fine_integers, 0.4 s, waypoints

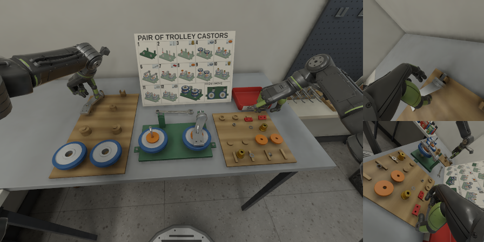R 553 -341 37, 6 2 -100, -10 100 2, 24, tips 16 20 106, 16 74 107, 6 43 75, -10 40 66, -22 39 60. L 640 401 57, 0 0 -100, -29 -96 0, 44, tips 15 -18 124, 24 -77 126, 6 -77 125, -10 -40 66, -21 -39 60. Base. Head 0 48. Camera 103 0 488, 67 0 -75, 0 -100 0
55283,-34108,3666,-1473,30740,301,2381,1640,1993,10635,1647,7415,10733,623,4334,7472,-962,4020,6629,-2153,3887,6009,64043,40119,5739,-31030,4667,67,4395,1477,-1763,12427,2373,-7666,12569,612,-7651,12524,-1017,-3999,6612,-2144,-3937,5954,0,0,0,11,8392

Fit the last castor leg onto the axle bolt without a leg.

55288,-34092,3667,-1476,30739,310,2392,1701,1914,10635,1643,7422,10789,624,4334,7496,-968,3959,6577,-2131,3902,6024,63916,40090,3307,-31049,4529,80,4410,1471,-1782,12426,2366,-7737,12563,610,-7659,12524,-1023,-4003,6612,-2121,-3946,5950,4,-15,-2,40,8372
